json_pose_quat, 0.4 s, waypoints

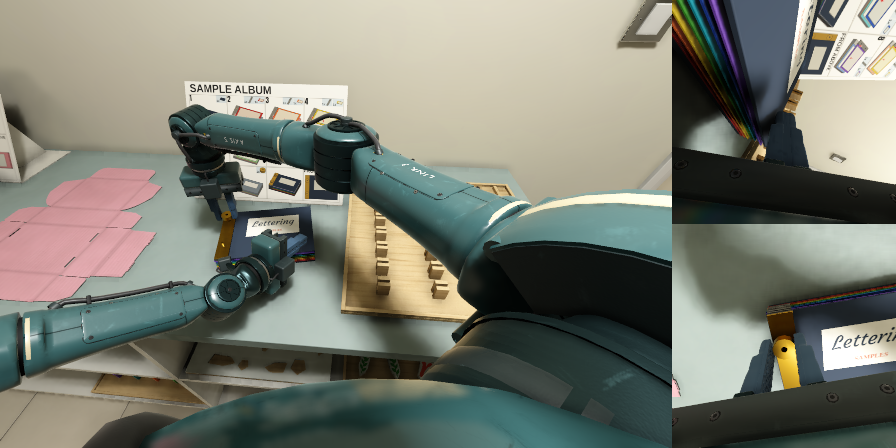R 625 -117 65, 0 0 -100, -43 -90 0, 24. L 463 -218 51, 38 -88 -27, 16 -23 96, 0. Base. Head -36 44. Camera 96 -48 484, 58 -42 -69, -59 -81 0
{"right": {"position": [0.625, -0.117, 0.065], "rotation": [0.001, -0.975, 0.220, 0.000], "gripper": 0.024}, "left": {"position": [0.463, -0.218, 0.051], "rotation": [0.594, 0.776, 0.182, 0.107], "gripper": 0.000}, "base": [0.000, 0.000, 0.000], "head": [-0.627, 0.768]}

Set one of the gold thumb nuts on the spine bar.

{"right": {"position": [0.624, -0.119, 0.063], "rotation": [0.002, -0.975, 0.221, -0.002], "gripper": 0.014}, "left": {"position": [0.463, -0.218, 0.049], "rotation": [0.591, 0.776, 0.188, 0.110]}}
